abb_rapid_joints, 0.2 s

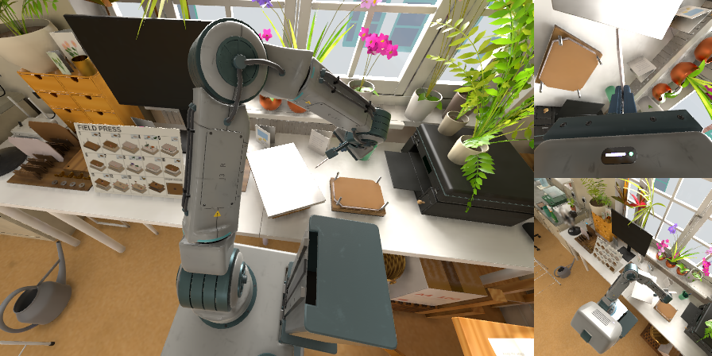R joints 85 32 -59 111 75 53 -51, -231 -469 280, 2 -56 -83, 71 -57 41, 2. Torso joints 507. Base. Head -80 53. Camera -64 76 775, 10 -60 -80, -99 -17 0
MoveAbsJ [85.4,31.7,-58.7,111.0,74.8,52.7,-50.8], vmax, fine, tool0;
g_MoveTo 2.5;
Set_torso [506.6];
Set_base [0.0,0.0,0.0];
Set_head [-80.2,52.7];

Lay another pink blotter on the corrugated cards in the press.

MoveAbsJ [96.1,35.4,-55.7,110.1,82.6,57.6,-45.7], vmax, fine, tool0;
g_MoveTo 0.0;
Set_base [-0.1,0.0,0.0];
